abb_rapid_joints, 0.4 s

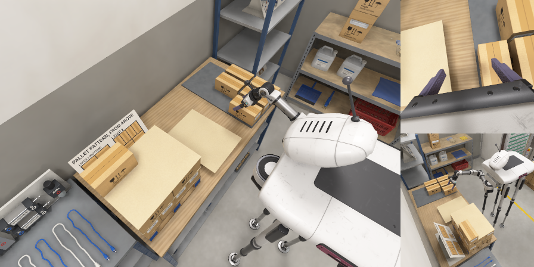R joints 112 83 -73 109 -88 73 -6, 600 -404 1059, 57 1 -82, 2 -100 0, 107. Torso joints 685. Base. Camera 243 481 2081, 34 -45 -83, -80 -60 0
MoveAbsJ [112.5,83.2,-73.4,109.1,-87.6,73.3,-5.6], vmax, fine, tool0;
g_MoveTo 107.2;
Set_torso [685.3];
Set_base [0.0,0.0,0.0];

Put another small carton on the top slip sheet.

MoveAbsJ [112.3,81.2,-75.6,98.5,-89.0,72.0,-13.8], vmax, fine, tool0;
Set_base [-0.2,-0.2,0.0];
